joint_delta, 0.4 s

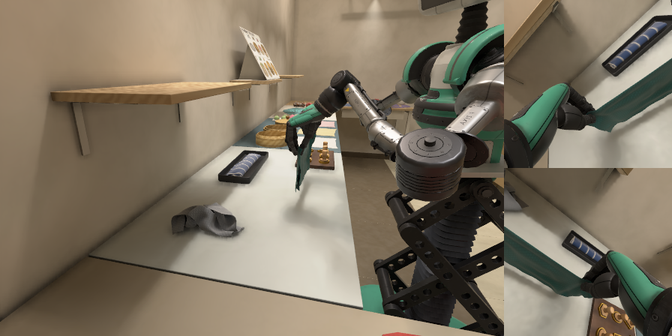R joints 44 42 -45 134 26 -101 60, 434 -118 186, 7 0 -100, 100 -4 7, 0, tips 14 39 126, 19 52 126, 3 50 126, -12 47 122, -27 49 109. L joints 51 45 -51 130 33 -91 56, 453 101 185, 8 -1 -100, -99 12 -8, 0, tips 15 -38 126, 22 -52 126, 5 -50 127, -13 -47 122, -28 -49 109. Torso joints 280. Base. Camera 377 911 406, 25 -91 -33, -97 -26 0

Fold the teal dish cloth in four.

R502494489462470537490500t503524490i501485494m501493497 L499491493463475536485500t502474490i498512495m500509496r500500500l500500500 B500500500
